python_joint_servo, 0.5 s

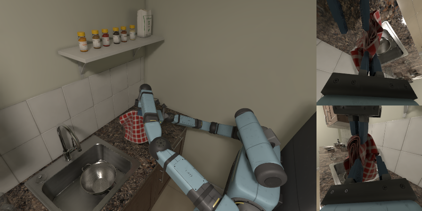R joints 50 33 -45 95 -73 10 -61, 735 -128 1210, 62 75 23, 71 -66 23, 36. L joints 100 -11 -78 35 77 -105 79, 751 -64 1268, 12 14 -98, -58 82 4, 7. Torso joints 350. Camera 200 655 1921, 42 -72 -54, -84 -53 6
right.servo_j([0.874, 0.574, -0.784, 1.653, -1.280, 0.173, -1.069])
right.gripper.move(0.036)
left.servo_j([1.751, -0.200, -1.363, 0.604, 1.344, -1.826, 1.384])
left.gripper.move(0.007)
torso.move(0.350)

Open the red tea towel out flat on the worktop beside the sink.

right.servo_j([0.914, 0.531, -0.808, 1.599, -1.292, 0.171, -1.064])
left.servo_j([1.752, -0.200, -1.363, 0.604, 1.344, -1.826, 1.386])
left.gripper.move(0.004)
